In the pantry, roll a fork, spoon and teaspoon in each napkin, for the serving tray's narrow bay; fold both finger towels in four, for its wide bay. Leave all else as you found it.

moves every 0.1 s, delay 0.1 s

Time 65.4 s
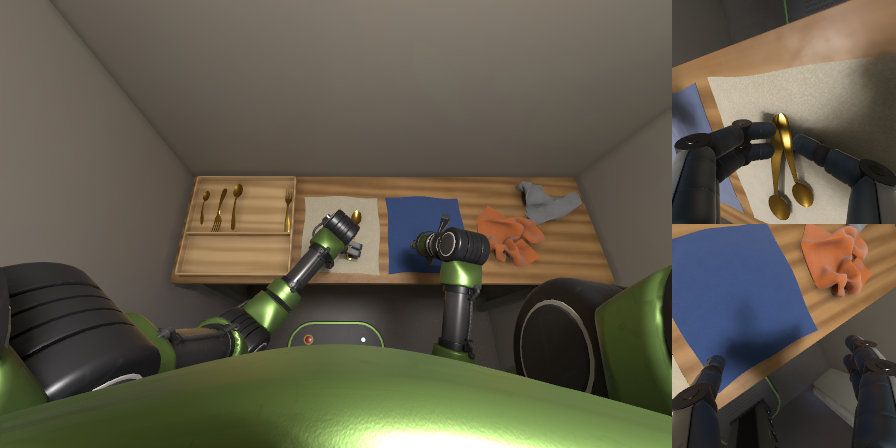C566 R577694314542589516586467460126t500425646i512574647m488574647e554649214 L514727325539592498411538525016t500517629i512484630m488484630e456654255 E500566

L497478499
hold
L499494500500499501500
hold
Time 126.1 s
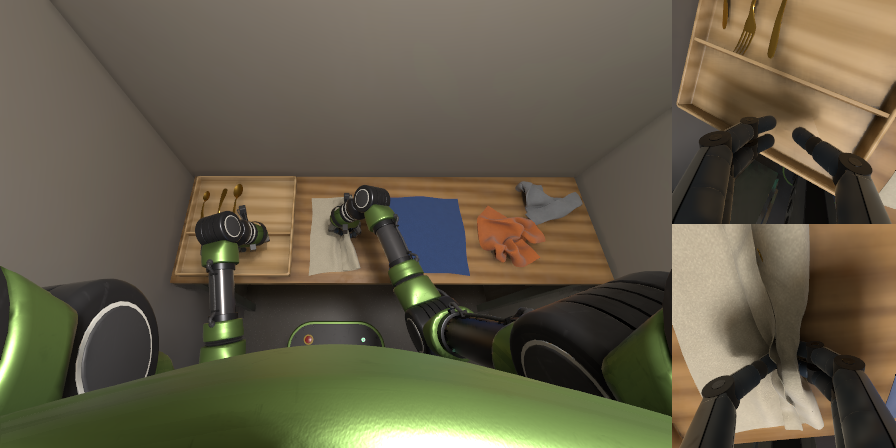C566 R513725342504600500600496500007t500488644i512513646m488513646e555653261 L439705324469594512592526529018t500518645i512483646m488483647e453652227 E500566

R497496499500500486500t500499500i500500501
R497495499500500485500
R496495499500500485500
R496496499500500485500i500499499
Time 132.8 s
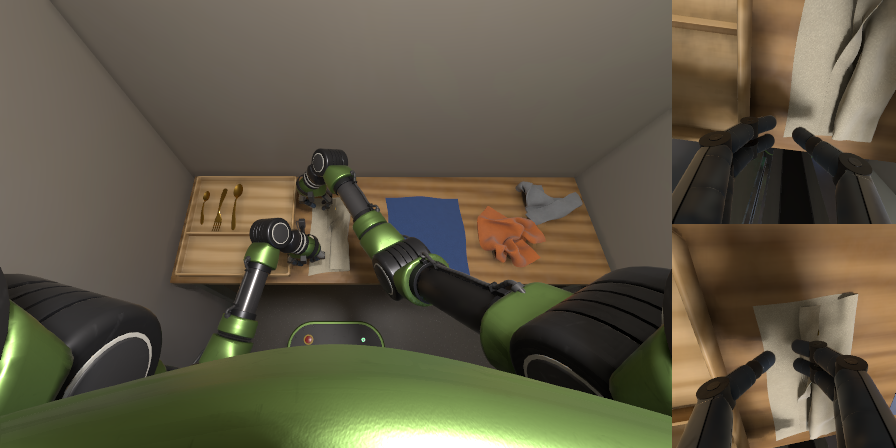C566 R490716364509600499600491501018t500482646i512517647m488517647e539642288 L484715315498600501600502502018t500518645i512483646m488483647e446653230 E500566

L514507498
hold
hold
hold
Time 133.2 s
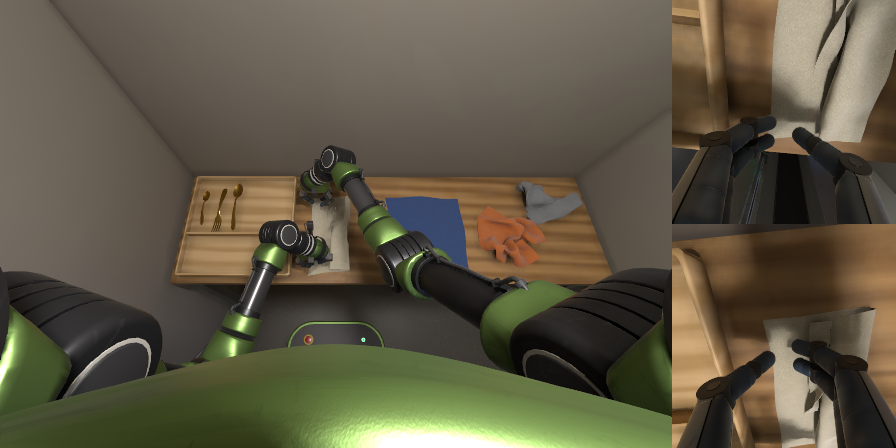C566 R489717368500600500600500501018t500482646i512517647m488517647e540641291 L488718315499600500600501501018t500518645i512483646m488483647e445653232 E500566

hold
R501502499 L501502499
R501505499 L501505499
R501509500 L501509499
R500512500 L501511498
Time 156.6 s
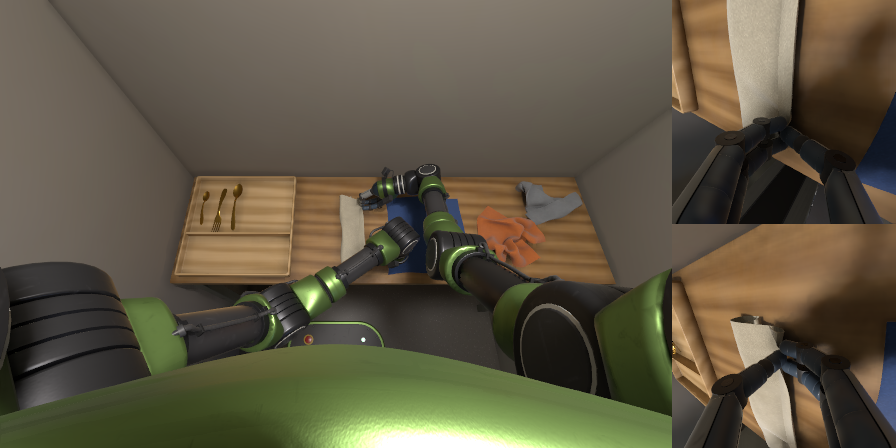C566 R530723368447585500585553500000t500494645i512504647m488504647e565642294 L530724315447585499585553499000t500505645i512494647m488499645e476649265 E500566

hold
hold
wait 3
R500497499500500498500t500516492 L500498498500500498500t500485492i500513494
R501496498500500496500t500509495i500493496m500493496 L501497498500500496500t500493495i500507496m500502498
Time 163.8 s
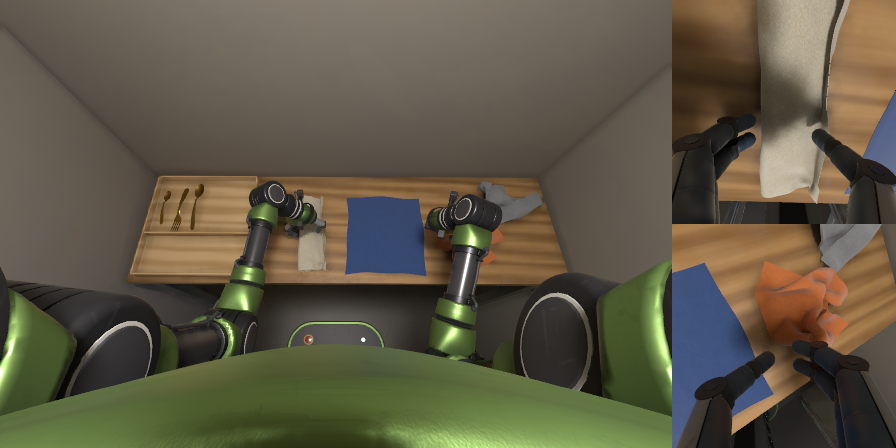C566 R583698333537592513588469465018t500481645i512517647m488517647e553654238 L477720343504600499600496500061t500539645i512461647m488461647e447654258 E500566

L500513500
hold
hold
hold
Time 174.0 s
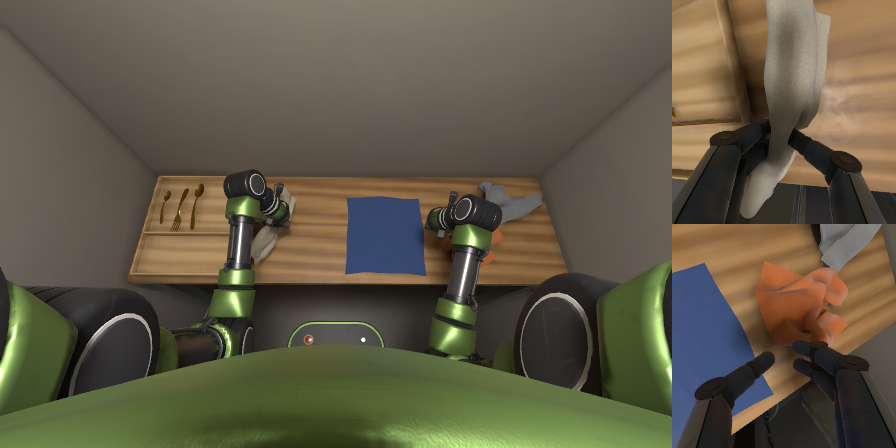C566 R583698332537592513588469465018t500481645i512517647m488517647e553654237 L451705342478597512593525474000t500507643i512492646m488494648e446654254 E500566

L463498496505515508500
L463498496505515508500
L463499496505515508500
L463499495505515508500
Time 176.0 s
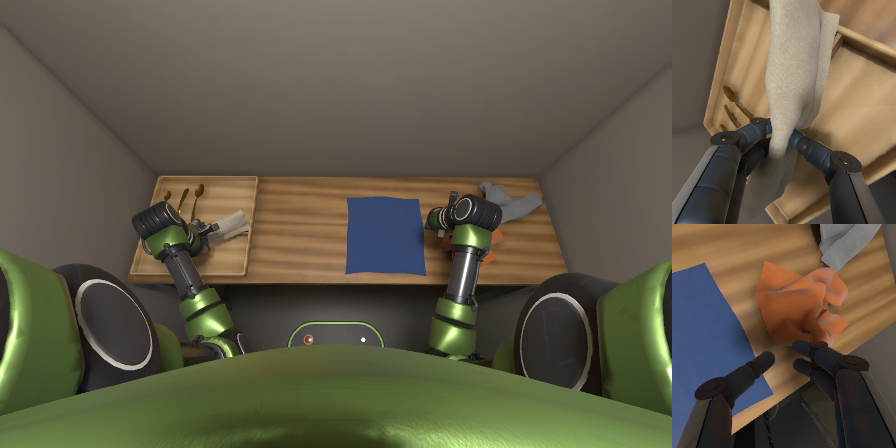C566 R583698333537592513588469465018t500481645i512517647m488517647e553654238 L398705333486584552537553424000t500507643i512492646m488494647e448654246 E500566

L471501488500517501500
L472501489500516501500
L476501490500514501500
L481500491500511501500
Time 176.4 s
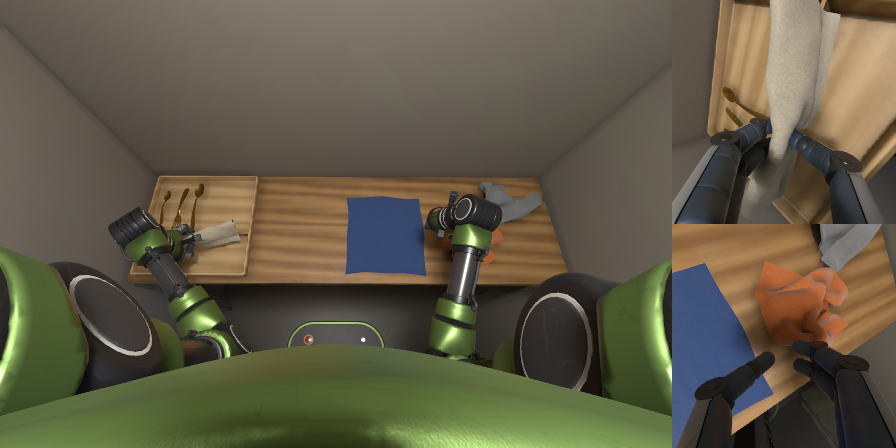C566 R583698333537592513588469465018t500481645i512517647m488517647e554654238 L390706330496584554522554419000t500507643i512492646m488494647e445654249 E500566

L488499493500507501500
L494499496500504500500
hold
hold
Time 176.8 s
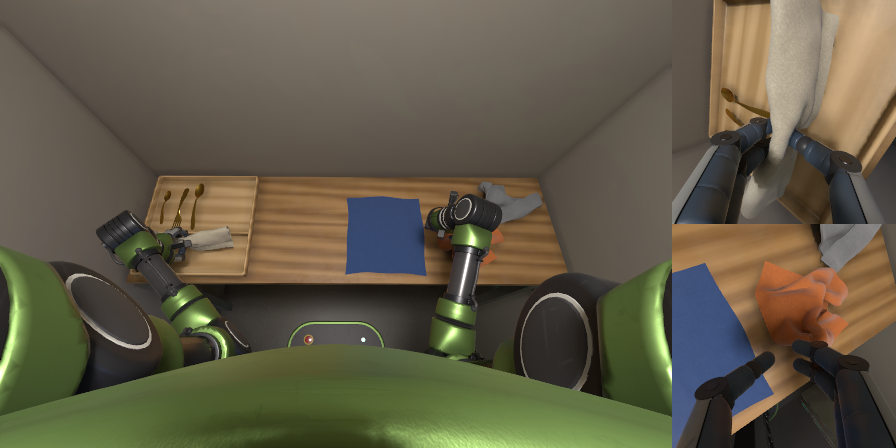C566 R583698333537592513588469465018t500481645i512517647m488517647e554654238 L386706328500584554515554417000t500507643i512492646m488494647e443654251 E500566

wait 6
L501501500499500500500
L501504500498501500500
L501508500495501500500
L500512499493501500500
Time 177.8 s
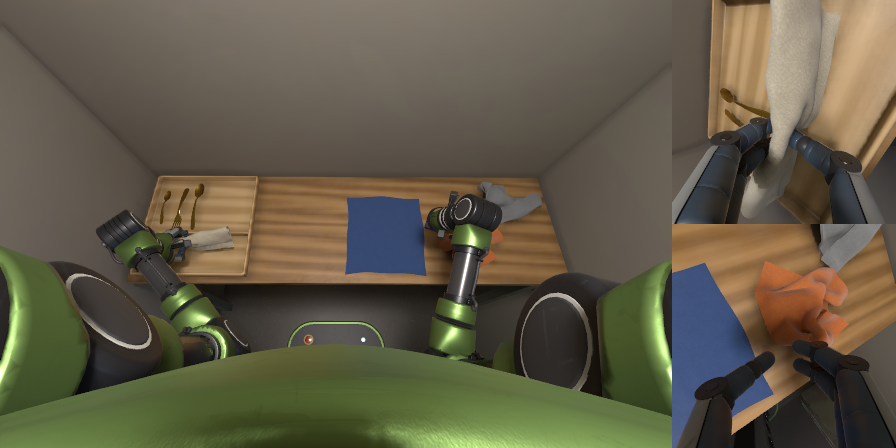C566 R583698333537592513588469465018t500481645i512517647m488517647e554654238 L386706328500584554515553417000t500507643i512492646m488494647e443654251 E500566

L500514499492501500500
L500515499492502500500
L500515497492502500500
L500515495491501501500
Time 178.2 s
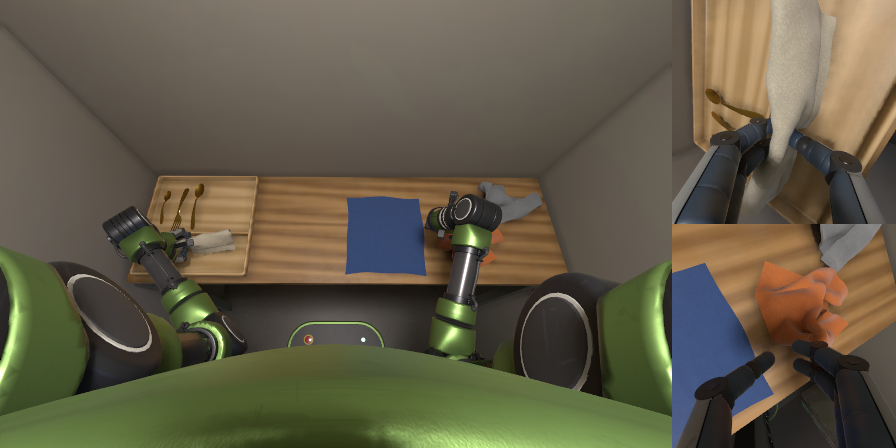C566 R583698333537592513588469465018t500481645i512517647m488517647e554654238 L386711328501588547514546412000t500507643i512492646m488494647e441654254 E500566

L500513492491501501500
L501512490491500501500
L501511488491500500500
L501510487492500500500
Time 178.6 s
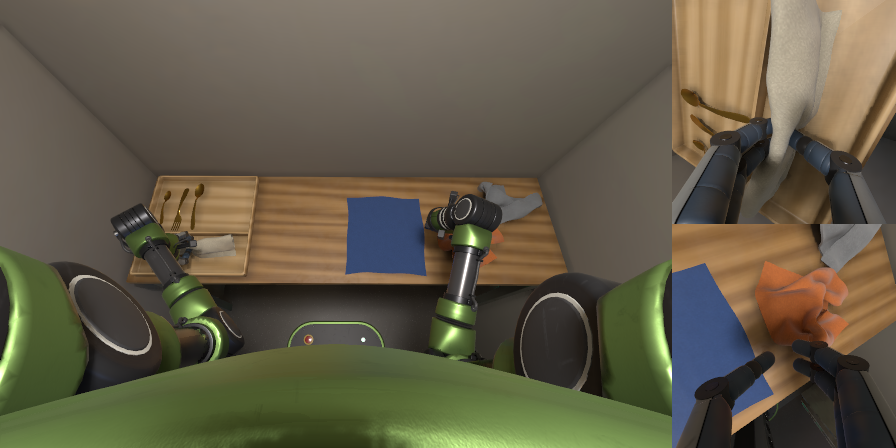C566 R583698333537592513588469465018t500481645i512517647m488517647e554654238 L386715326501592538512538408000t500507643i512492646m488494647e439654256 E500566

L500509486492500500500
L500507485493500500500
L500506484494500500500
L501505484495500500500
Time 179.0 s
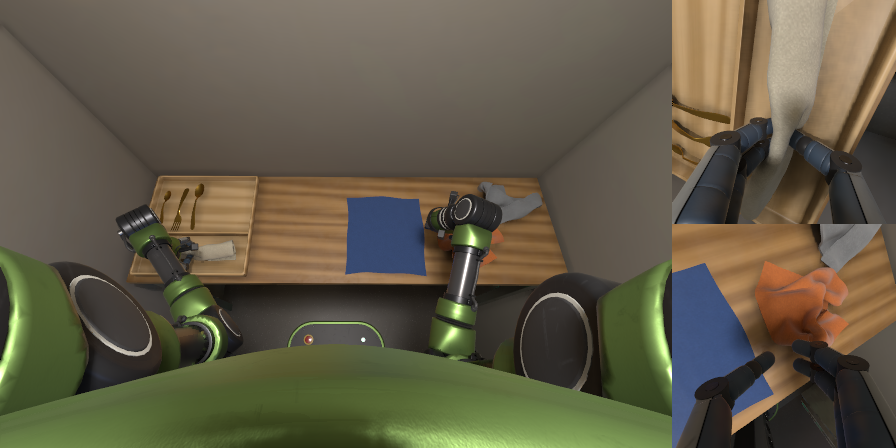C566 R583698333537592513588469465018t500481645i512517647m488517647e554654238 L386719322501595530512530405000t500507643i512493646m488494647e439654257 E500566

L501504486496500500500
L500503489497500500500
L500502493
hold
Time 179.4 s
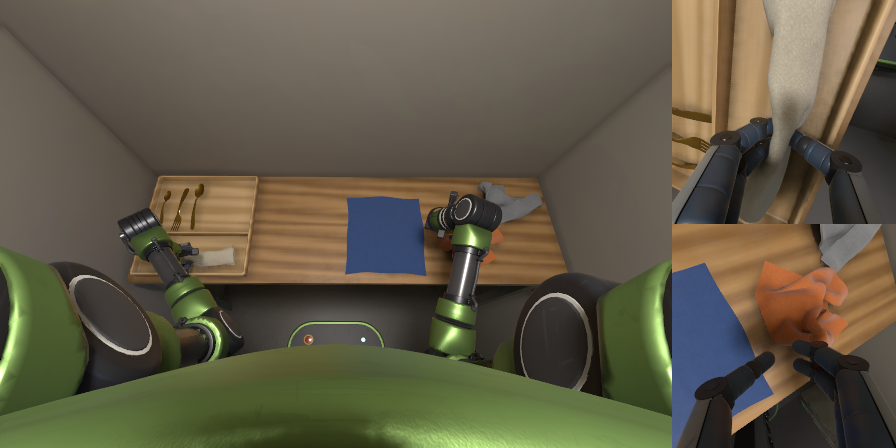C566 R583698333537592513588469465018t500481645i512517647m488517647e554654238 L386720318501597525512525404000t500507643i512493646m488494647e439654256 E500566

hold
hold
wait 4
L500500498499500499500
L501501497498499500500
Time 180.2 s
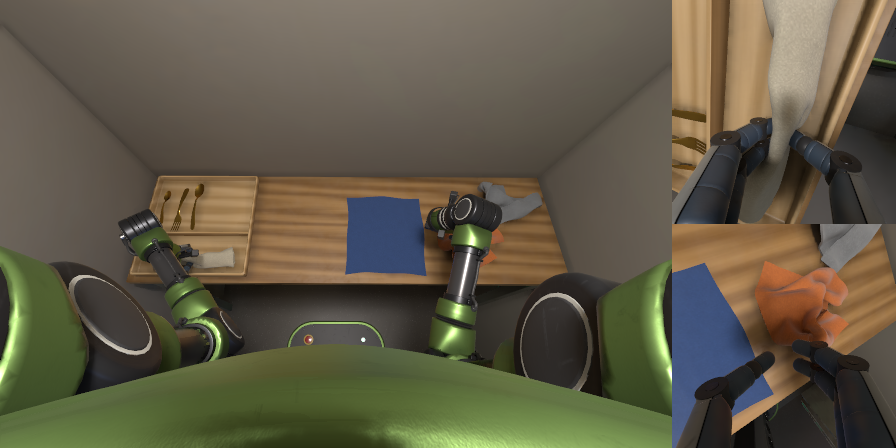C566 R583698333537592513588469465018t500481645i512517647m488517647e554654238 L386721317501597525512524404000t500507643i512493646m488495647e439654256 E500566

L500502496497499500500
L501504496497498500500
hold
L500499499500500500500
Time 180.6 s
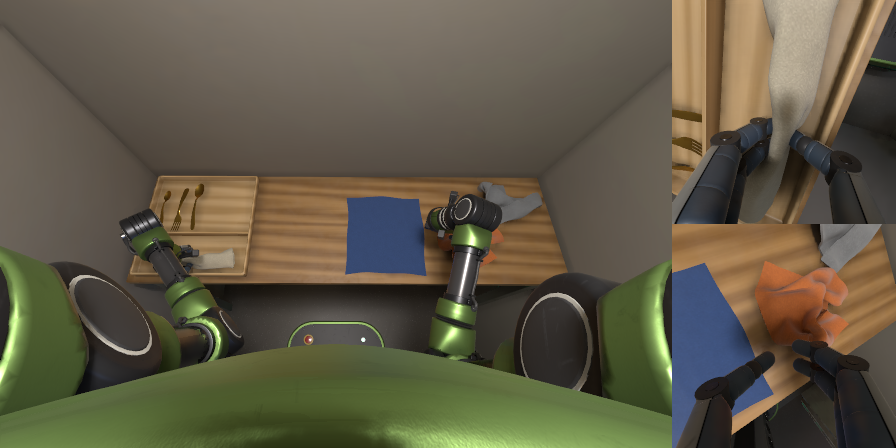C566 R583698333537592513588469465018t500481645i512517647m488517647e554654238 L385721316500597522513522403000t500507643i512493646m488494647e439654256 E500566

L500499500
hold
hold
hold
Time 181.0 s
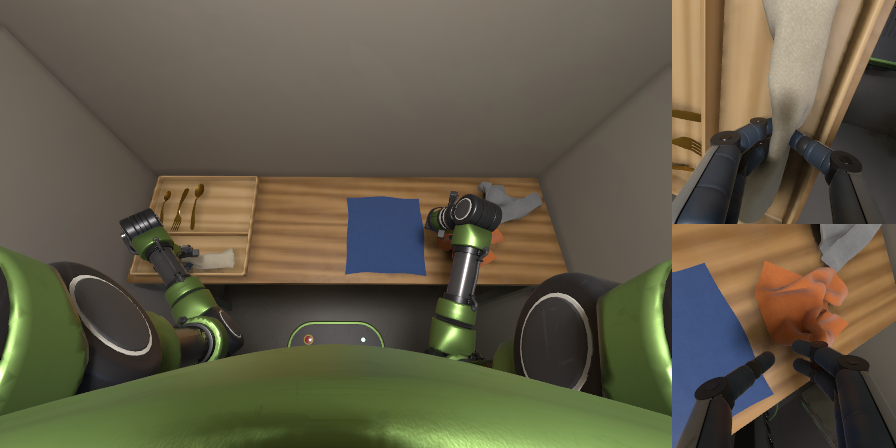C566 R583698333537592513588469465018t500481645i512517647m488517647e553654238 L385721316500598522513522403000t500507643i512492646m488495647e439654256 E500566

hold
L500500502500500499500
L500499505t500489494i500509495m500513493
L499499507t500503500i500497499m500498498
L499498508t500516502i500486501m500485500
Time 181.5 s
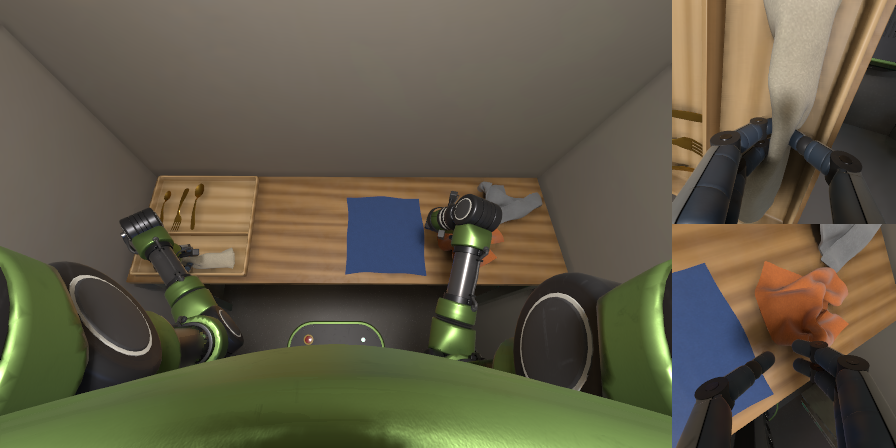C566 R583698333537592513588469465018t500481645i512517647m488517647e553654238 L385721317500598522513522403000t500507643i512492646m488495647e439654257 E500566

Lt500519502i500483501m500480500
L500498503t500518502i500483501m500481500
Lt500508501i500492500m500490500
hold
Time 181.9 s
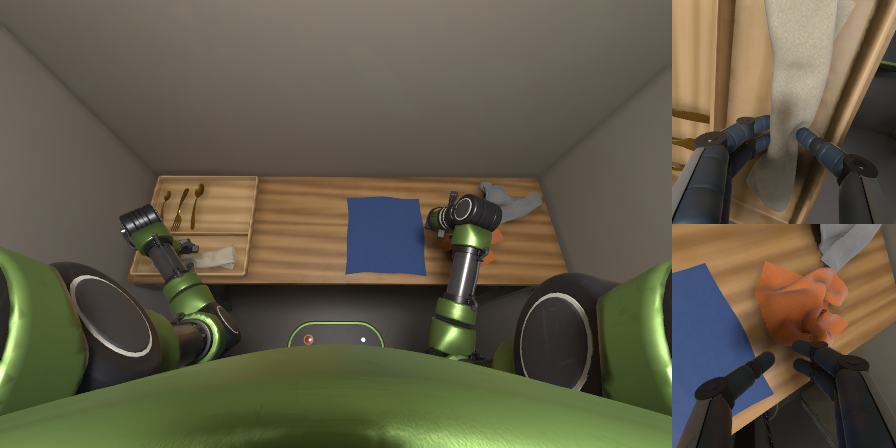C566 R583698333537592513588469465018t500481645i512517647m488517647e554654238 L385721319501598522513522403030t500524645i512477646m488478646e438653258 E500566

Lt500499500
Lt500497499i500502500m500502500
Lt500494498i500505499m500505499
L500499499501500500500t500492498i500506499m500506499
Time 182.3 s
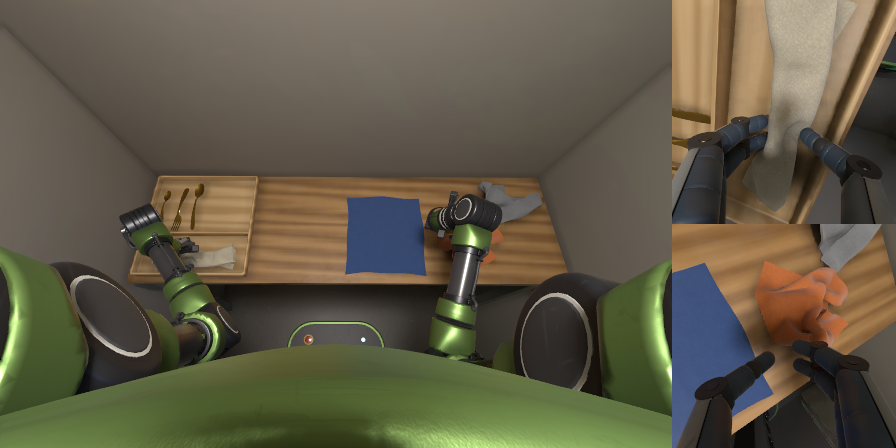C566 R583698333537592513588469465018t500481645i512517647m488517647e554654238 L385721319501598522513522403033t500525645i512475646m488475646e437653258 E500566

L500496499503501500500t500495499
L500491499506502500500t500498500i500502500m500502500
L500483500510504501500
L499478502513506502500t500501501
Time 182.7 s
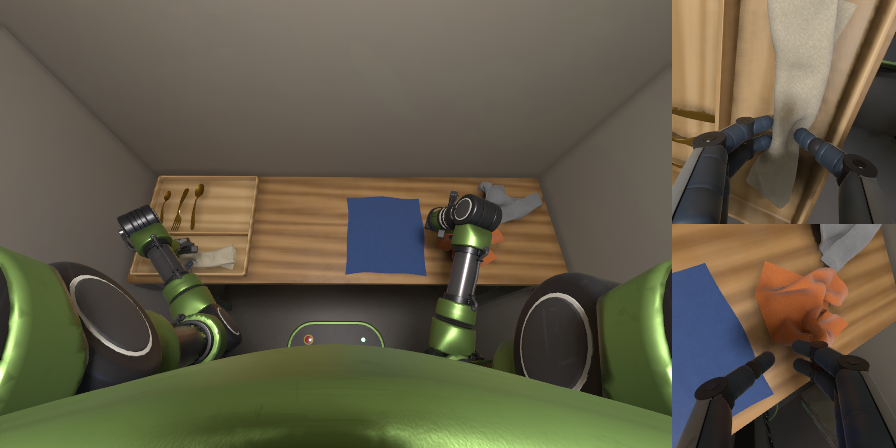C566 R583698333537592513588469465018t500481645i512517647m488517647e554654237 L385719320501597526512525404023t500520644i512480646m488480646e438654257 E500566

L498478506513509506500t500506502i500495501m500495501
L497482510510512510500
L501506497496498499500t500505501
L502511494
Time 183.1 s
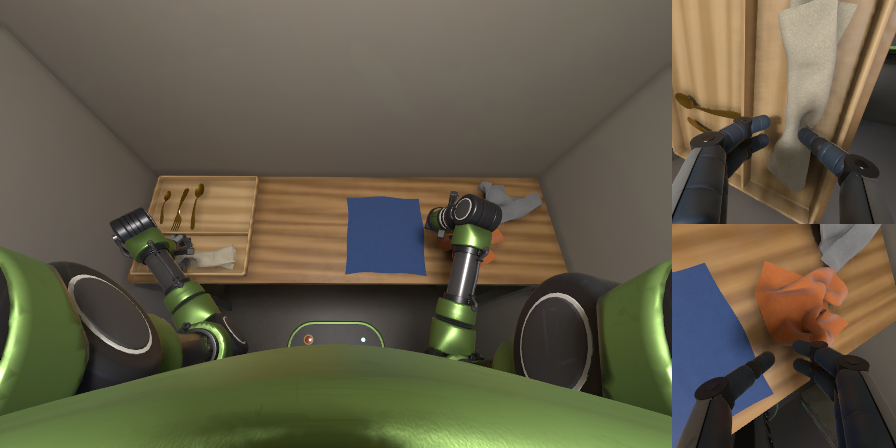C566 R583698333537592513588469465018t500481645i512517647m488517647e554654238 L384713322498593537501537407032t500525646i512476646m488476646e442654253 E500566

hold
hold
hold
L501496500502502502500
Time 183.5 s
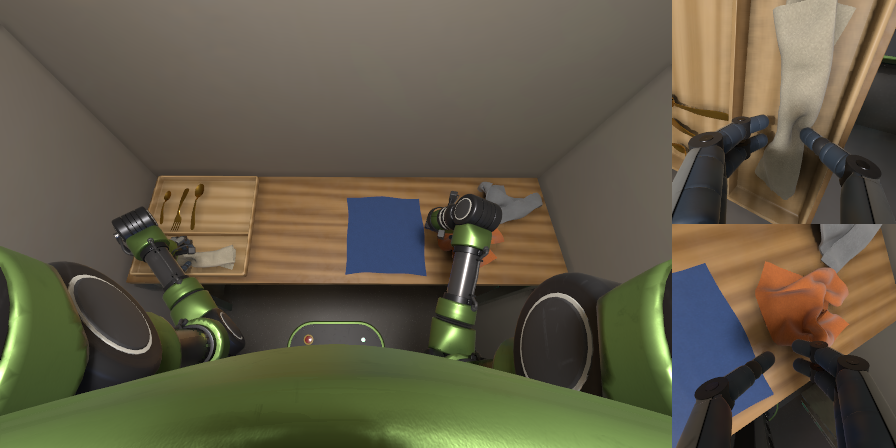C566 R583698333537592513588469465018t500481645i512517647m488517647e554654238 L385717320501595531509530405034t500526646i512475647m488475647e440654255 E500566

L501493502504505505500
L501488505507510508500
L500484508509513511500
L498483510508517513500
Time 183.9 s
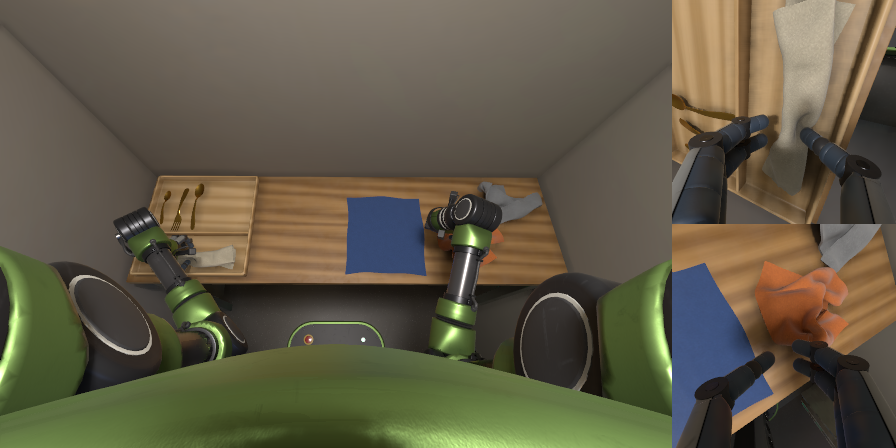C566 R583698333537592513588469465018t500481645i512517647m488517647e554654238 L385714321498594535502535406034t500526646i512475647m488475647e441654254 E500566

L498485511506519513500
L497487513502521513500
L497489514499522512500
L497490516497522512500
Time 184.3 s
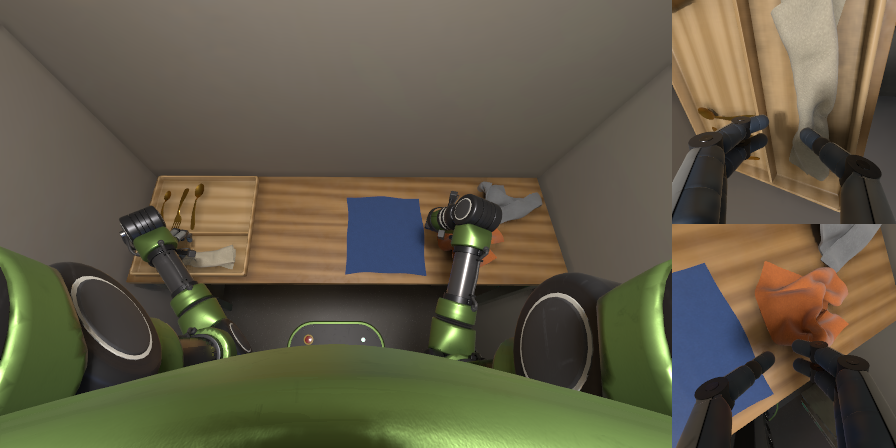C566 R583698333537592513588469465018t500481645i512517647m488517647e553654238 L384710325493591541478539411034t500526646i512475647m488475647e444654250 E500566

L497492517496522512500
L497492517495522512500
L497492516495522511500
L497493517494522510500
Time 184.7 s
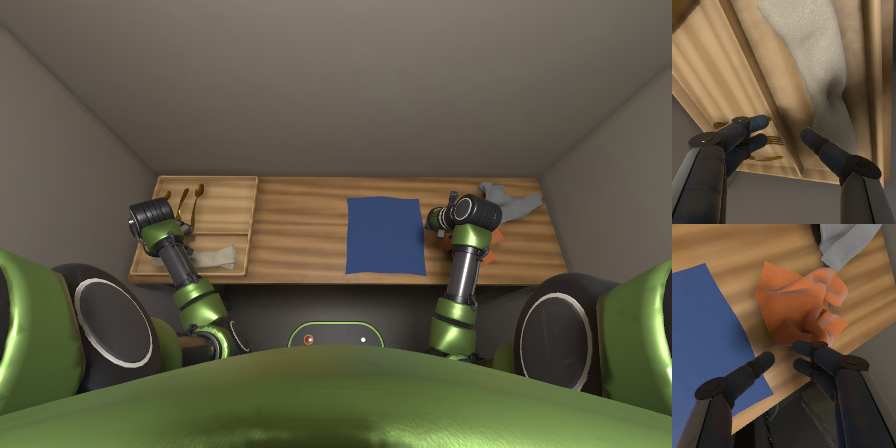C566 R583698333537592513588469465018t500481645i512517647m488517647e554654238 L383707331491592539452530418034t500526646i512475647m488475647e444654251 E500566

L497495517494523508500
L496498517493523506500
L496501516491523504500
L496502516491523503500
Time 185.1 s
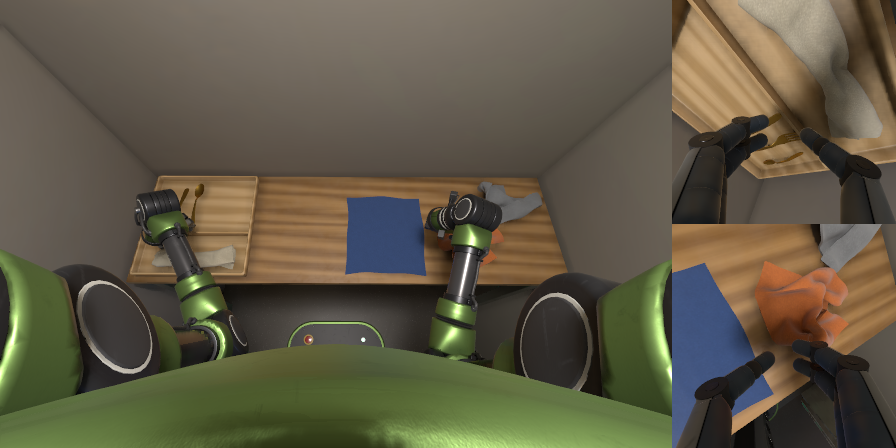C566 R583698333537592513588469465018t500481645i512517647m488517647e553654238 L382706336493594534431520430034t500526646i512475647m488475647e442654255 E500566

L497503516490523502500
L498503516490523502500
L498503516490523502500
L498503516490523502500
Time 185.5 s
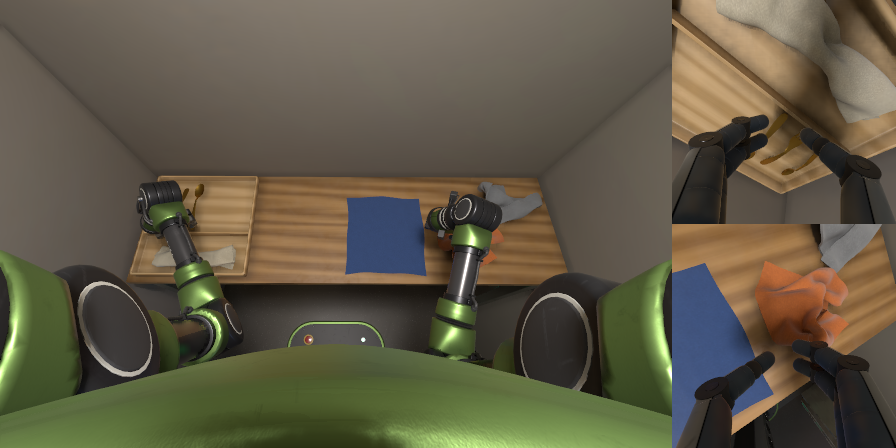C566 R583698333537592513588469465018t500481645i512517647m488517647e554654238 L381707341498597524415511448034t500526646i512475647m488475647e439653260 E500566

L498503515490523502500
L497503515490523502500
L498504515490523501500
L498504516490523501500
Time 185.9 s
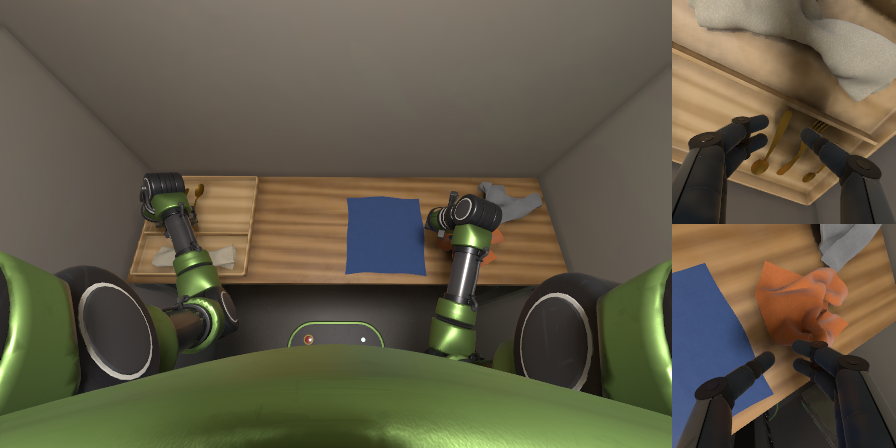C566 R583698332537592513588469465018t500481645i512517647m488517647e554654237 L380709346501599513405505470034t500526646i512475647m488475647e436652266 E500566

L498504515490522502500
L498503513492519502500
L499502510494516502500
L500501506496510501500
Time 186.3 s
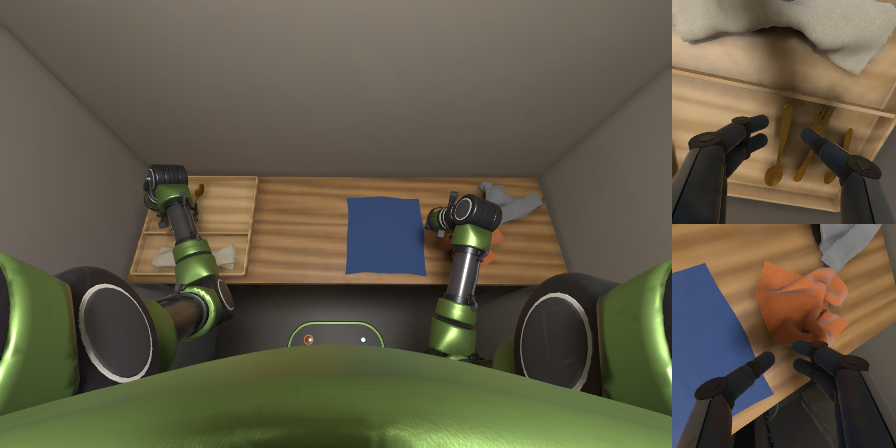C566 R583698332537592513588469465018t500481645i512517647m488517647e554654237 L379710351501600503400501492034t500526646i512475647m488475647e434650272 E500566

hold
hold
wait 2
Lt500502501i500497501m500498501
Lt500514503i500486503m500486503
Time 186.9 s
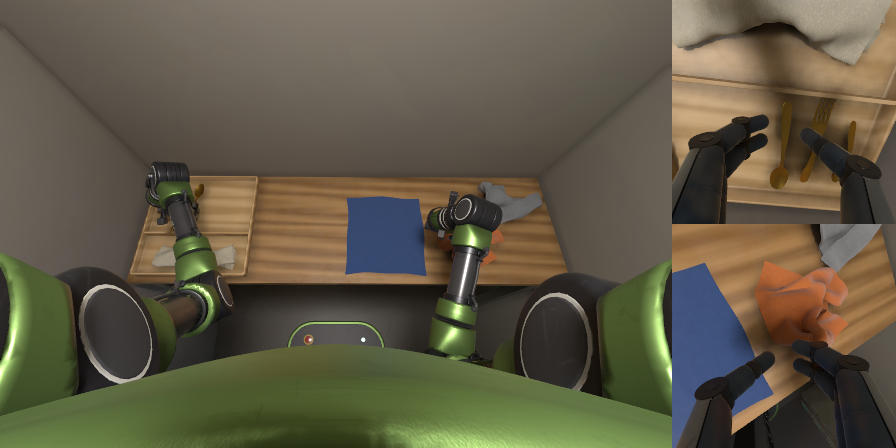C566 R583698332537592513588469465018t500481645i512517647m488517647e554654237 L379711352501600500400501499034t500526646i512475647m488475647e434650274 E500566

Lt500529504i500468504m500474504
Lt500539501i500462501m500459500
Lt500535497i500465497m500463497
Lt500523496i500478496
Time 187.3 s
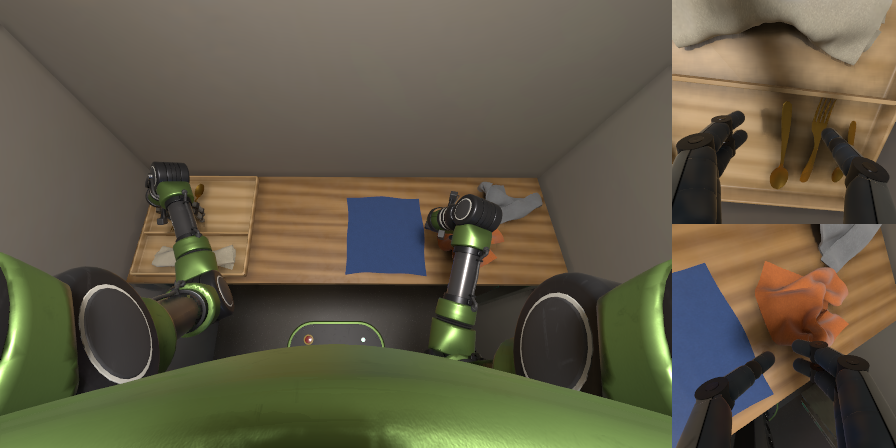C566 R583698332537592513588469465018t500481645i512517647m488517647e554654237 L379711352501600500400501499099t500558650i512442651m488443651e434650274 E500566

Lt500511497
hold
hold
L500501499t500492499i500508499m500508499
L500504499t500489499i500511499m500511499
